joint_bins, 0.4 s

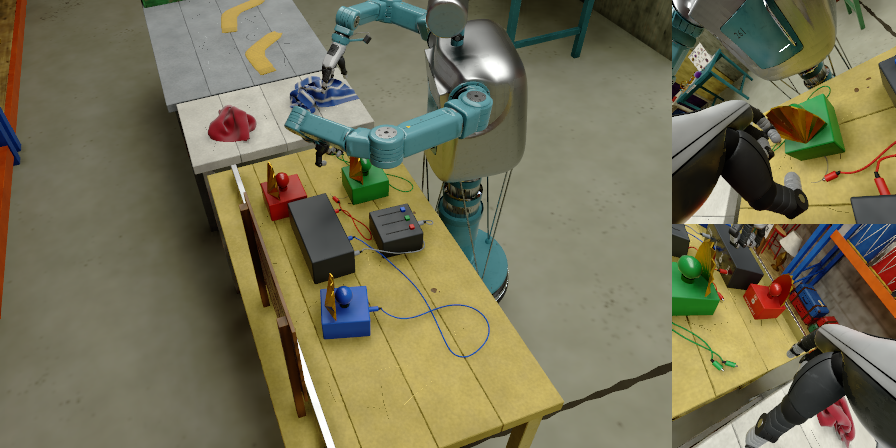R joints 80 64 -59 124 83 -71 14, 452 -203 1032, 0 0 -100, 71 70 0, 71, tips 15 -12 123, 16 105 124, 6 44 74. L joints 102 35 -96 75 128 -92 -98, 484 176 987, 3 2 -100, 75 66 4, 28, tips 16 -17 107, 16 -77 108, 6 -43 74. Torso joints 283. Base. Camera 482 1611 2159, 0 -70 -71, -100 5 -6

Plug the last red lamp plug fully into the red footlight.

129 128 128 128 129 127 128 189 128 128 128 128 128 128 128 128 128 107 125 123 122 116 143 115 75 128 128 128 128 128 128 128 128 128 127 128 128 128
